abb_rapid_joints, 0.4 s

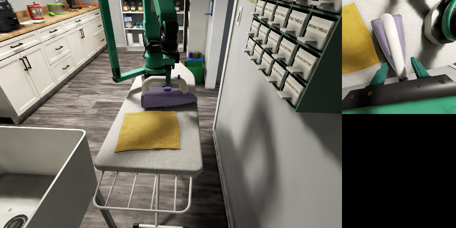R joints 24 -2 133 59 -74, 232 -102 1024, -16 7 -98, -76 63 17, 62. Camera 840 -619 1389, -61 53 -59, 66 75 0
MoveAbsJ [23.7,-2.2,133.4,58.7,-74.2], vmax, fine, tool0;
g_MoveTo 62.2;

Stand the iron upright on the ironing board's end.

MoveAbsJ [23.8,0.2,136.2,53.6,-74.5], vmax, fine, tool0;
g_MoveTo 59.2;
